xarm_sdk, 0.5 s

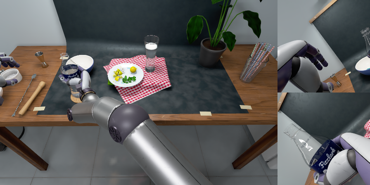R 612 381 140, 28 96 0, 96 -28 5, 36, tips 21 28 135, 26 85 137, 6 77 136, -15 81 133. L 508 509 229, 66 7 -75, -74 -7 -67, 42, tips 16 -23 137, 25 -80 138, 5 -81 138, -15 -81 134. Camera 74 13 635, 67 5 -74, 7 -100 -1
right.set_servo_cartesian([612.2, 381.0, 139.8, 94.3, -87.3, 159.6])
right.set_gripper_position(291)
right.move_thumb(20.6, 28.3, 134.8)
right.move_index(25.5, 84.6, 137.2)
right.move_middle(5.5, 77.4, 136.5)
right.move_ring(-14.5, 81.5, 132.9)
left.set_servo_cartesian([508.1, 509.0, 228.9, -138.2, 0.5, -84.2])
left.set_gripper_position(334)
left.move_thumb(16.1, -22.7, 136.9)
left.move_index(25.1, -80.3, 138.1)
left.move_middle(5.5, -81.1, 137.7)
left.move_ring(-14.5, -81.3, 133.7)

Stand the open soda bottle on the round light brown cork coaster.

right.set_servo_cartesian([612.1, 379.2, 135.0, 88.1, -88.0, 165.7])
right.set_gripper_position(301)
right.move_thumb(20.3, 27.0, 134.9)
right.move_index(25.6, 85.8, 137.2)
right.move_middle(5.5, 78.6, 136.5)
right.move_ring(-14.6, 82.6, 133.0)
left.set_servo_cartesian([508.3, 509.0, 228.7, -138.2, 0.5, -84.3])
left.set_gripper_position(337)
left.move_thumb(16.2, -22.5, 136.9)
left.move_index(25.1, -79.4, 138.1)
left.move_middle(5.5, -81.3, 137.8)
left.move_ring(-14.7, -81.4, 133.7)
